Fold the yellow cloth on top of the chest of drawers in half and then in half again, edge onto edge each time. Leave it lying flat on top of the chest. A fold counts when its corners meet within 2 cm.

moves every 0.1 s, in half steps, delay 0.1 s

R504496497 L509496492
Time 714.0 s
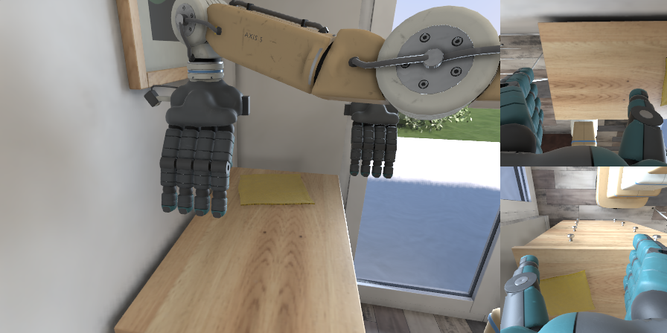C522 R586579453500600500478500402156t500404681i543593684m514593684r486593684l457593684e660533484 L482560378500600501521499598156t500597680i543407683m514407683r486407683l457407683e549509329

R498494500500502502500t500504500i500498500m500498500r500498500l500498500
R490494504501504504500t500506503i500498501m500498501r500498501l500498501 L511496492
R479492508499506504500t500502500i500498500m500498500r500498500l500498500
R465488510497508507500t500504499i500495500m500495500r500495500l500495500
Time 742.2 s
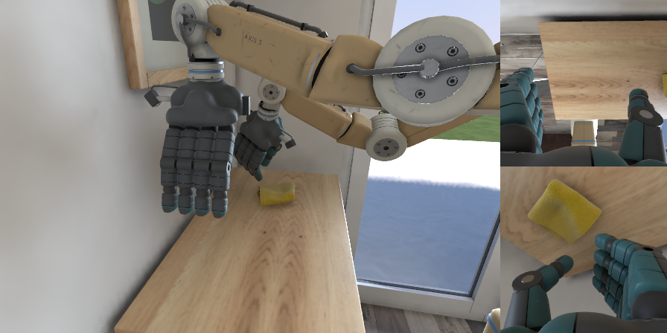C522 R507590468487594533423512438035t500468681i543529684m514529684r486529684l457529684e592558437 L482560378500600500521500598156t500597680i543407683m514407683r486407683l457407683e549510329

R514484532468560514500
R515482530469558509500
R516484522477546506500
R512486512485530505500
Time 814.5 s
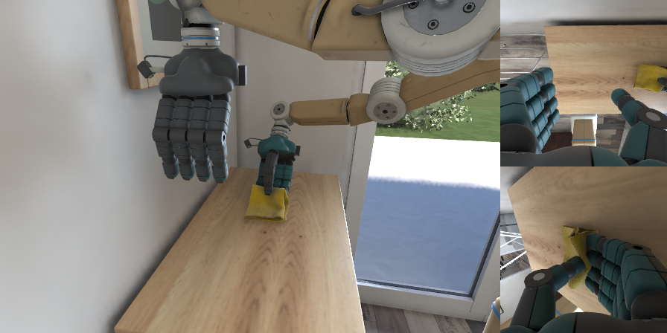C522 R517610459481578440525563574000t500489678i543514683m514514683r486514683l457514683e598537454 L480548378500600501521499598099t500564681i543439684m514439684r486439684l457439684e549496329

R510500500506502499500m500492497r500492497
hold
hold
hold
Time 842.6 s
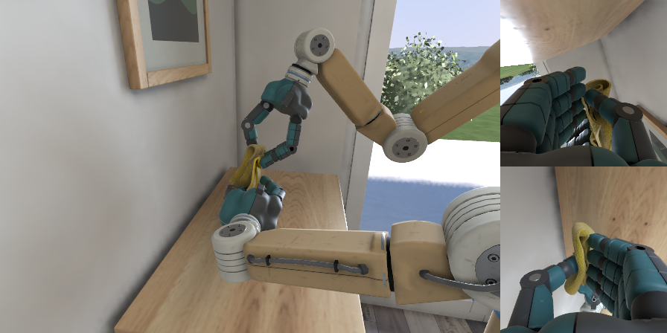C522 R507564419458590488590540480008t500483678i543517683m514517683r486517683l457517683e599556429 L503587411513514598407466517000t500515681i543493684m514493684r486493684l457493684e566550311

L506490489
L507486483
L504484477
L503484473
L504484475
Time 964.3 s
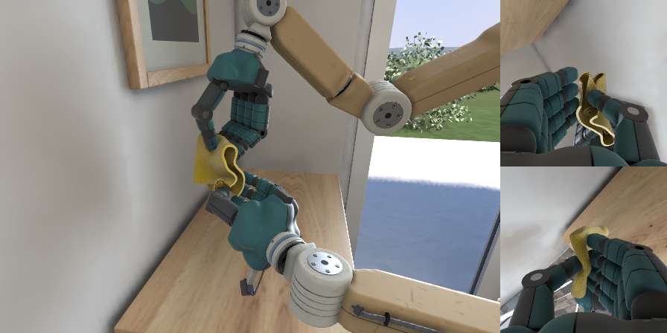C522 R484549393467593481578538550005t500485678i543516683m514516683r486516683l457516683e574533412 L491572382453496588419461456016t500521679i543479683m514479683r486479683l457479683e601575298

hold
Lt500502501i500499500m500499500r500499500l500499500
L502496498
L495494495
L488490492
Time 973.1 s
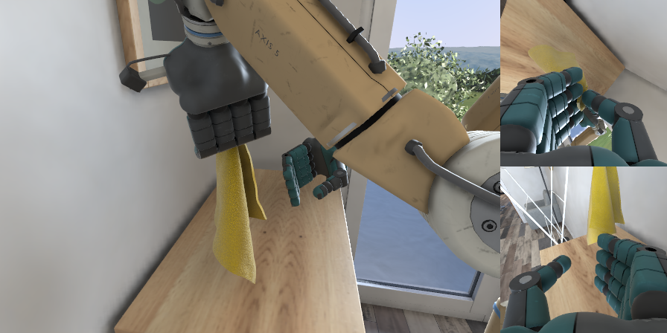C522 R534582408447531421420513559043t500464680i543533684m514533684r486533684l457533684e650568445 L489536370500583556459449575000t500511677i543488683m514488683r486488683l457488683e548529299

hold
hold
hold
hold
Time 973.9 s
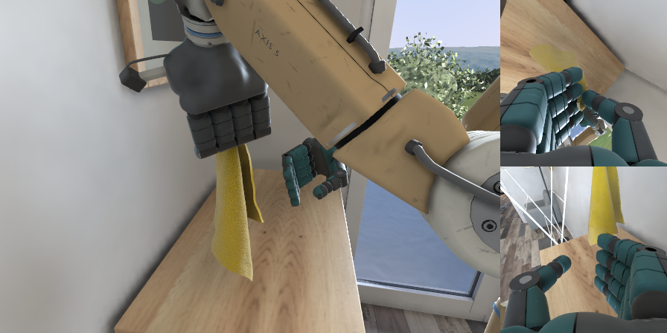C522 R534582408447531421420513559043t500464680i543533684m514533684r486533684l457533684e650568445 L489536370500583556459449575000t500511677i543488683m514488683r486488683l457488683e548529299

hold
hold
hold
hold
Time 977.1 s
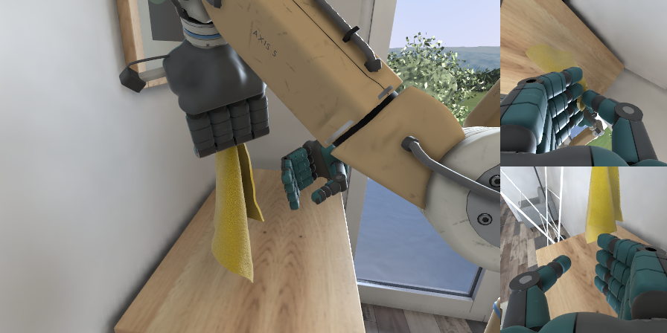C522 R532585405444535425423513563043t500464680i543533684m514533684r486533684l457533684e651570443 L488536372500582557460448575000t500511677i543488683m514488683r486488683l457488683e548529300

R482520477513524494500 L499498518507498495500
R479512483513528494500 L498498525509498494500
R478504490511530496500 L497498531511498492500
R479496498510532498500 L494496536511496492500
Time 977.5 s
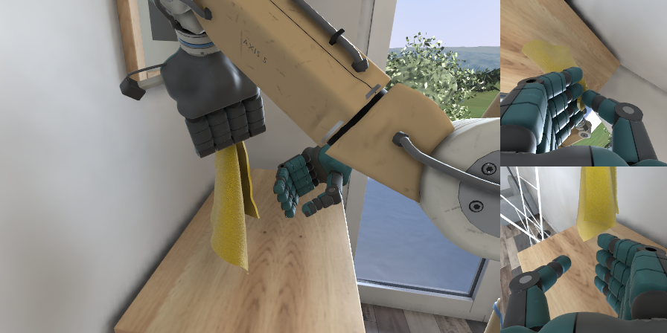C522 R528589402433544440437510577043t500464680i543533684m514533684r486533684l457533684e652575432 L487537377504579561456446572000t500511677i543488683m514488683r486488683l457488683e548527302

R478488504508534501500 L492498538510496490500
R480478512509536503500 L495498539510496490500
R483470517507538505500 L495498539512496490500
R488462524505540507500 L496498535511494492500
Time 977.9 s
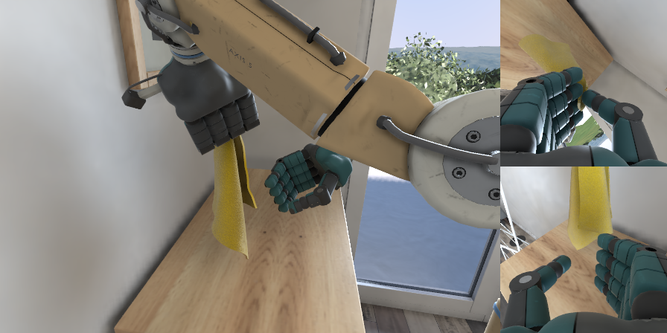C522 R522586405420547462459504591043t500464680i543533684m514533684r486533684l457533684e654579420 L485537387509573567450445567000t500511677i543488683m514488683r486488683l457488683e547523306

R491458530504540510500t500499500i500501500m500501500r500501500l500501500 L497498531509494492500
R497458529502534510500 L498498525507494495500
R500464524501528508500 L498496521507496495500
R501474518501520506500 L499498516505496495500
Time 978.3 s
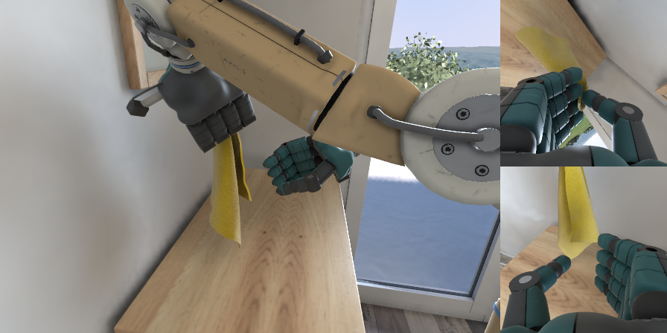C522 R521578412411542485484501599045t500463680i543534684m514534684r486534684l457534684e655581407 L483537394510569572445444561000t500511677i543488683m514488683r486488683l457488683e546520309

R502484510501512504500 L500498512504498497500
R502492502 L503496508504498497500
L505494503
L504496499
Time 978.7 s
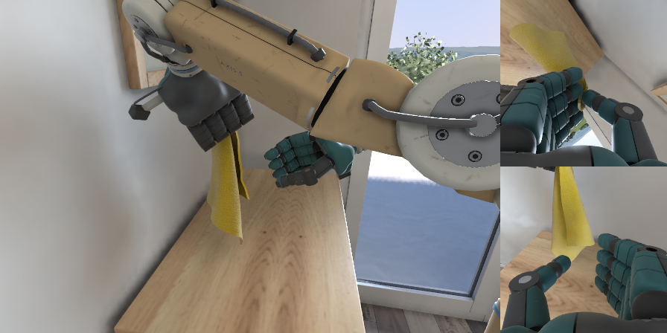C522 R521576414409540492492500600045t500463680i543534684m514534684r486534684l457534684e656581403 L483537397511566574442444559000t500511677i543488683m514488683r486488683l457488683e546518311

hold
hold
hold
hold
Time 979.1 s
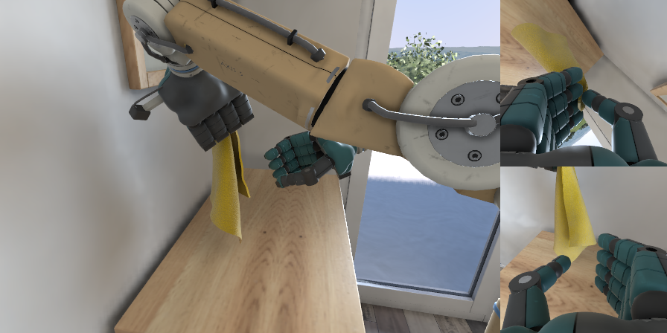C522 R521576414409540492492500600045t500463680i543534684m514534684r486534684l457534684e656581403 L483537397511566574442444559000t500511677i543488683m514488683r486488683l457488683e546518311

hold
hold
hold
hold
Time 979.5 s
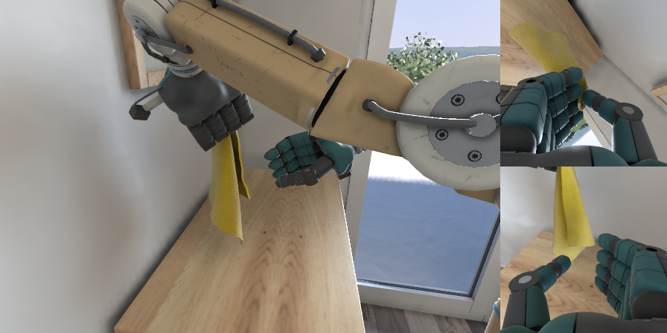C522 R521576414409540492491500600045t500463680i543534684m514534684r486534684l457534684e656581403 L483537397511566574442444559000t500511677i543488683m514488683r486488683l457488683e546518311

hold
hold
hold
hold
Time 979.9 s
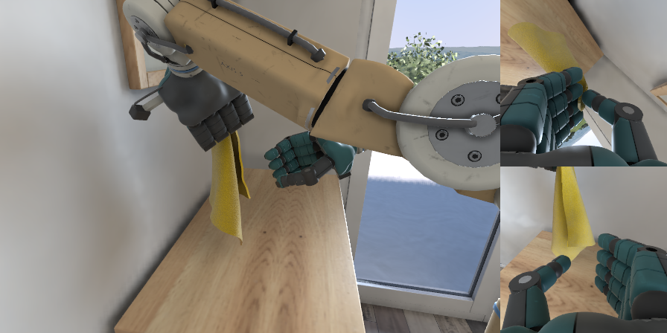C522 R521576414409540492491500600045t500463680i543534684m514534684r486534684l457534684e656581403 L483537397511566574442444559000t500511677i543488683m514488683r486488683l457488683e546518311

hold
hold
hold
hold
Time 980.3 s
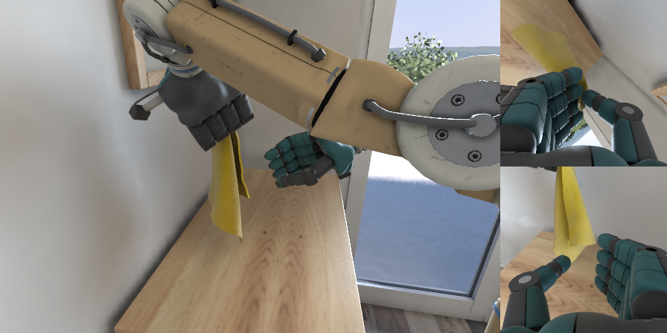C522 R521576414409540492491500600045t500463680i543534684m514534684r486534684l457534684e656581403 L483537397511566574442444559000t500511677i543488683m514488683r486488683l457488683e546518311

hold
R497498494t500496500i500503500m500503500r500503500l500503500
R490500490t500497500i500502500m500502500r500502500l500502500
R479502481t500493500i500506500m500506500r500506500l500506500
R467504475t500498500i500502500m500502500r500502500l500502500
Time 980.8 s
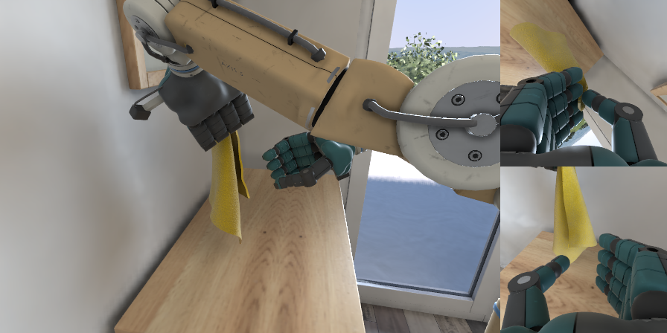C522 R519576413409540492491500600049t500461680i543536684m514536684r486536684l457536684e654581402 L483537397511566574442444559000t500511677i543488683m514488683r486488683l457488683e546518311

R459506473t500493500i500506500m500506500r500506500l500506500
R453508474i500505500m500505500r500505500l500505500
R450510480
R449510489
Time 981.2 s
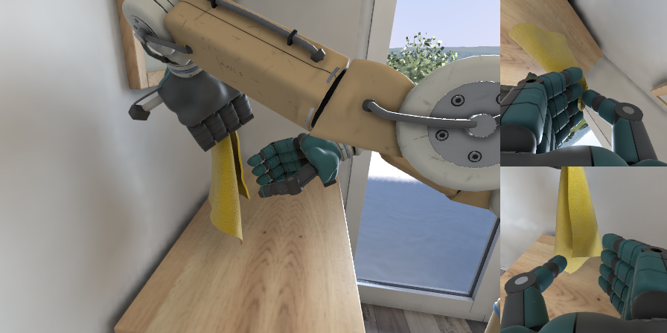C522 R509579408409540492491500600060t500456680i543542684m514542684r486542684l457542684e646580396 L483537397511566574442444559000t500511677i543488683m514488683r486488683l457488683e546518311

R451512500
R457514508
R464512512500502500500
R474508513
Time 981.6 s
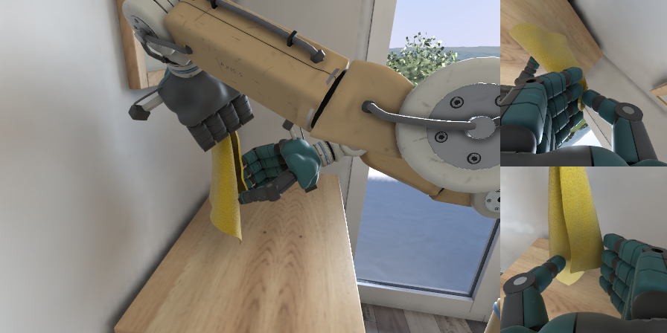C522 R498583408409540492491500600063t500454680i543543684m514543684r486543684l457543684e637579398 L483537397511566574442444559000t500511677i543488683m514488683r486488683l457488683e546518311

R483504509
R492502503
hold
hold
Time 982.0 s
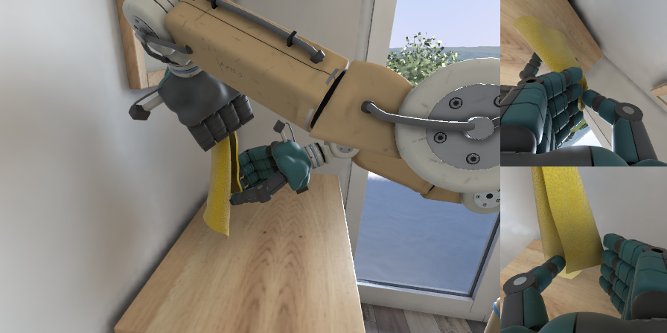C522 R494584410409540492492500600063t500454680i543543684m514543684r486543684l457543684e634578402 L483537397511566574442444559000t500511677i543488683m514488683r486488683l457488683e546519311

hold
R500498502t500501500i500499500m500499500r500499500l500499500
R497498507t500502500i500498500m500498500r500498500l500498500
R495498509t500504500
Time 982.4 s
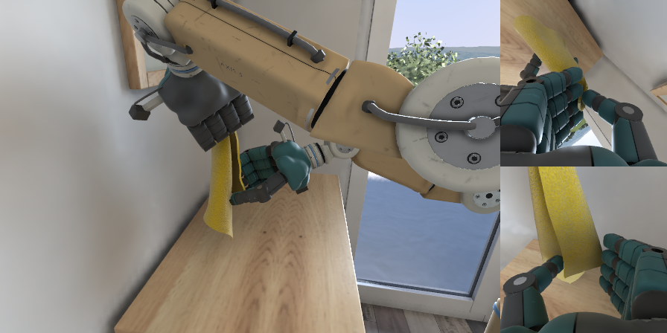C522 R494584411409540492492500600063t500454680i543543684m514543684r486543684l457543684e633578402 L483537397511566574442444559000t500511677i543488683m514488683r486488683l457488683e546518311

R498498511t500507499i500497499m500497499r500497499l500497499
R502496512t500510498i500496499m500496499r500496499l500496499
R508494511t500509498i500495499m500495499r500495499l500495499
R514490508t500508499i500496500m500496500r500496500l500496500
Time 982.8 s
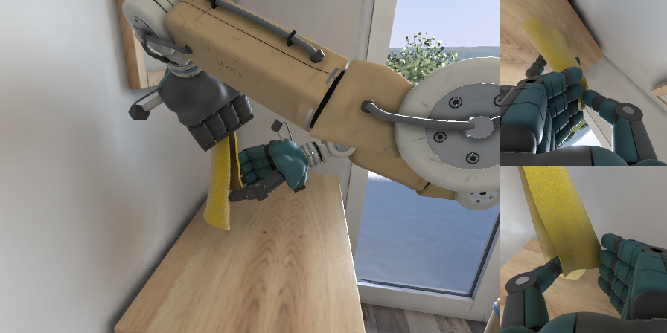C522 R493584414409540492492500600052t500461679i543539683m514539683r486539683l457539683e633578406 L483537397511566574442444559000t500511677i543488683m514488683r486488683l457488683e546518311

R517490507t500506499i500496500m500496500r500496500l500496500
R519488507t500505500i500496500m500496500r500496500l500496500
R519490505t500505500i500496500m500496500r500496500l500496500
R517490503t500505500i500496500m500496500r500496500l500496500
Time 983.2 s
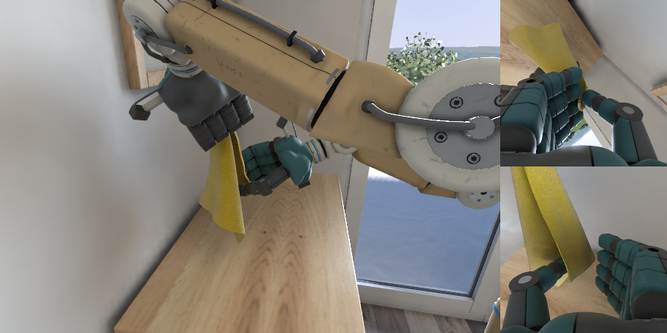C522 R496583416409540492492500600041t500467679i543534683m514534683r486534683l457534683e635578408 L483537397511566574442444559000t500511677i543488683m514488683r486488683l457488683e546518311

R514490502t500501502i500497501m500497501r500497501l500497501
R512492498t500501502i500497501m500497501r500497501l500497501
Ri500496500m500496500r500496500l500496500
R503496495i500499500m500499500r500499500l500499500 L505496495
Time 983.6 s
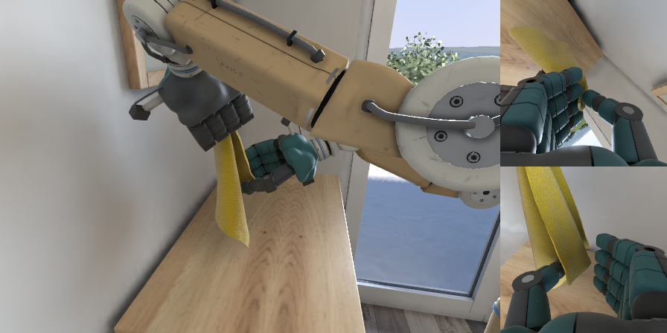C522 R499582417409540492492500600035t500469680i543530684m514530684r486530684l457530684e638579409 L483537397511566574442444559000t500511677i543488683m514488683r486488683l457488683e546518311

Rt500504499i500498500m500498500r500498500l500498500
Rt500501500i500499500m500499500r500499500l500499500
Rt500504499i500498500m500498500r500498500l500498500
Rt500499500
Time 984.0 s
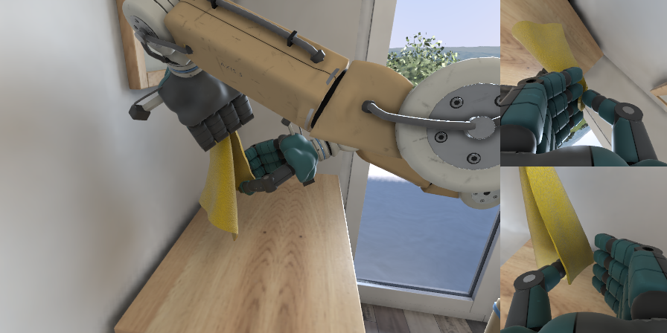C522 R499582417409540492492500600031t500471680i543528683m514528683r486528683l457528683e638579408 L483537397511566574442444559000t500511677i543488683m514488683r486488683l457488683e546518311

R503496495t500502500i500497500m500497500r500497500l500497500
R505496493t500501500i500499500m500499500r500499500l500499500
R505498491t500504499i500499500m500499500r500499500l500499500
R505498491t500504500i500495500m500495500r500495500l500495500
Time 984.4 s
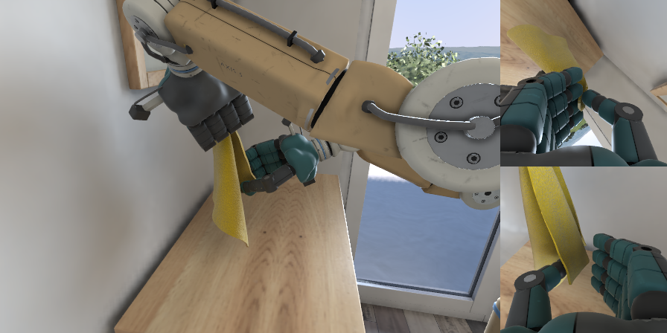C522 R499582416409540492492500600028t500472680i543526683m514526683r486526683l457526683e638579408 L483537397511566574442444559000t500511677i543488683m514488683r486488683l457488683e546518311

R502496489
R502496489t500503501i500495500m500495500r500495500l500495500
R502496489t500504500i500495500m500495500r500495500l500495500
R504496489t500504500i500495500m500495500r500495500l500495500
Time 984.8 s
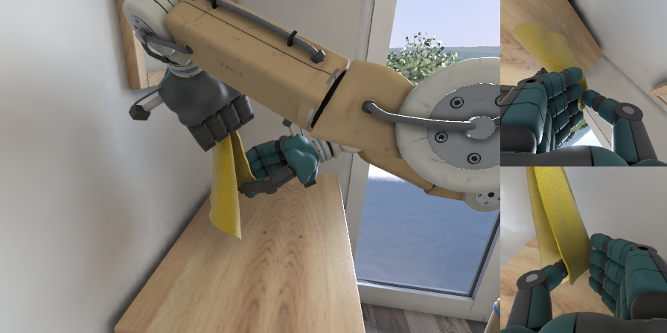C522 R499582415409540493492500600019t500476680i543521683m514521683r486521683l457521683e638579406 L483537397511566574442444559000t500511677i543488683m514488683r486488683l457488683e546518311

R504496489t500505500i500495500m500495500r500495500l500495500
R503496491i500495500m500495500r500495500l500495500
Rt500504500i500495500m500495500r500495500l500495500
Rt500504500i500495500m500495500r500495500l500495500
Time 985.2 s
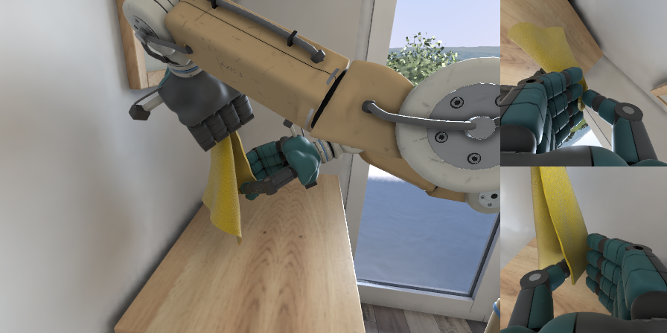C522 R500582413409540493492500600009t500480680i543515683m514515683r486515683l457515683e638579404 L483537397511566574442444559000t500511677i543488683m514488683r486488683l457488683e546518311

Rt500504500i500495500m500495500r500495500l500495500
Rt500504500i500495500m500495500r500495500l500495500
Rt500504500i500495500m500495500r500495500l500495500
Rt500504500i500495500m500495500r500495500l500495500
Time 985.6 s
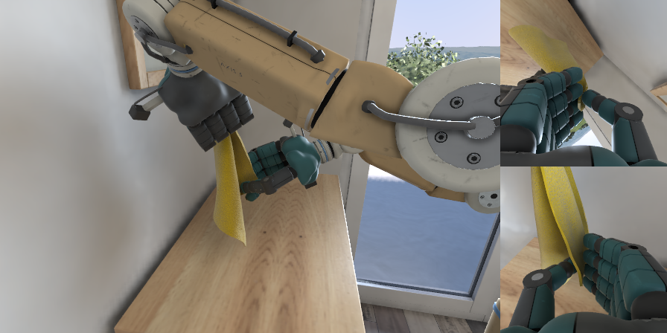C522 R500582413409540492492500600000t500484680i543509683m514509683r486509683l457509683e638579404 L483537397511566574442444559000t500511677i543488683m514488683r486488683l457488683e546518311

Rt500505500i500495500m500495500r500495500l500495500
Rt500503499i500499499m500499499r500499499l500499499
Rt500508497i500497498m500497498r500497498l500497498
Rt500511496i500495498m500495498r500495498l500495498
